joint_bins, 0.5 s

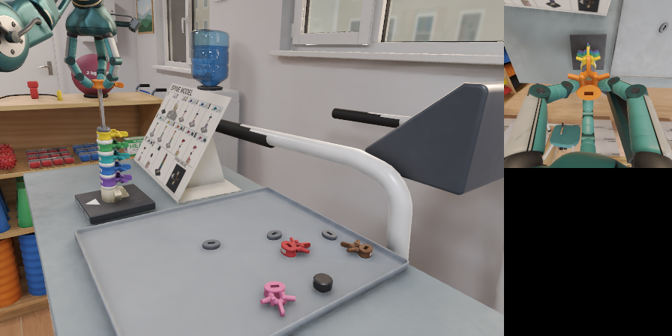R joints -45 41 92 11 -94 167, 442 392 1163, 1 0 -100, -47 -88 -1, 29, tips 0 -24 152, 23 13 152, -16 9 152. Torso joints 842. Base. Camera 272 -439 1231, 55 77 -31, 82 -57 4

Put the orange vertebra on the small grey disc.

128 126 127 128 131 127 25 128 128 128 128 128 128 128 128 128 128 128 128 128
